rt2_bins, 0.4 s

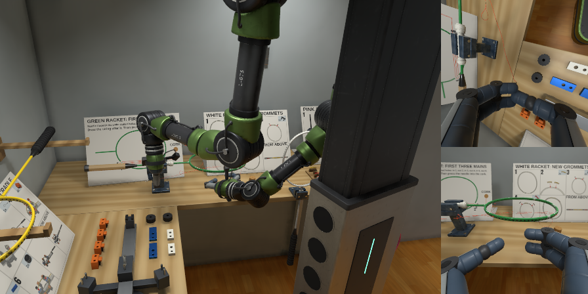R 414 98 911, 92 -30 -24, -28 -95 10, 29, tips 0 -23 130, 12 22 131, -12 22 131. L 453 351 950, 43 -7 -90, -89 14 -44, 0, tips 0 4 129, 12 -4 131, -12 -4 131. Base. Camera -555 660 1561, 79 -45 -42, -49 -87 3

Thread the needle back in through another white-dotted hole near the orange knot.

0 128 128 128 128 128 128 196 128 128 128 128 128 128 128 128 128 127 128 128 128 127 128 255 128 128 128 128 128 128 128 128 128 128 128 128
